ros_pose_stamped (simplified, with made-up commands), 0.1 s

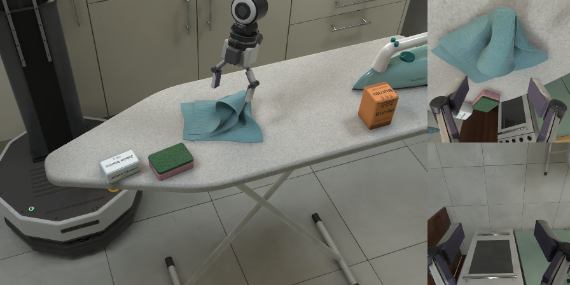R 680 -247 1124, 0 0 -100, 0 100 0, 96. L 577 458 977, 18 -25 -95, 78 62 -1, 84. Camera 1565 68 1917, -65 22 -73, 33 94 0
right_pose: {position: {x: 0.6797, y: -0.2468, z: 1.1241}, orientation: {x: 0.000, y: -1.000, z: 0.000, w: 0.001}}
right_gripper: {position: 0.0960}
left_pose: {position: {x: 0.5765, y: 0.4582, z: 0.9773}, orientation: {x: 0.429, y: 0.890, z: -0.073, w: 0.138}}
left_gripper: {position: 0.0840}

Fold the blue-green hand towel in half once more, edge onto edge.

right_pose: {position: {x: 0.6796, y: -0.2468, z: 1.1242}, orientation: {x: 0.000, y: -1.000, z: 0.000, w: 0.001}}
left_pose: {position: {x: 0.5724, y: 0.4644, z: 0.9567}, orientation: {x: 0.457, y: 0.873, z: -0.081, w: 0.150}}
